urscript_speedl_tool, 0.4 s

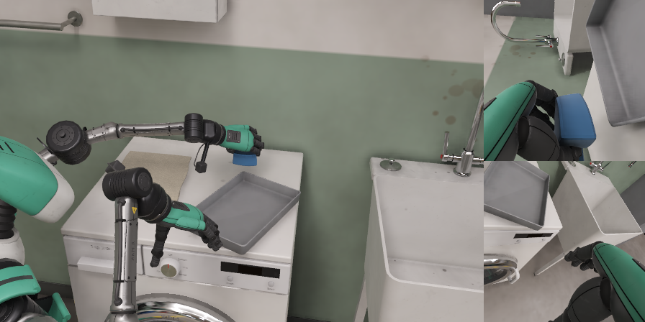R -100 626 755, -1 100 0, 81 0 58, 96, tips 15 -12 123, 21 106 124, 4 106 125, -13 107 122, -28 104 102. L 34 693 1290, 24 66 71, -97 14 19, 38, tips 15 -18 124, 21 -71 126, 4 -70 126, -12 -64 122, -28 -65 109. Camera 788, 1 49 87, 100 -3 0

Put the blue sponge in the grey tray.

speedl(in_tool([0.000, 0.000, 0.000, 0.00, 0.00, 0.00]), a=5) # right
rq_move(0) # right
set_thumb([0.000, 0.000, 0.000]) # right
set_index([0.000, 0.000, 0.000]) # right
set_middle([0.000, 0.000, 0.000]) # right
set_ring([0.000, 0.000, 0.000]) # right
set_little([0.000, 0.000, 0.000]) # right
speedl(in_tool([0.154, -0.036, -0.162, 0.11, 0.02, 0.10]), a=5) # left
rq_move(193) # left
set_thumb([0.000, 0.000, 0.000]) # left
set_index([0.000, 0.000, 0.000]) # left
set_middle([0.000, 0.000, 0.000]) # left
set_ring([0.000, 0.000, 0.000]) # left
set_little([0.000, 0.000, 0.000]) # left
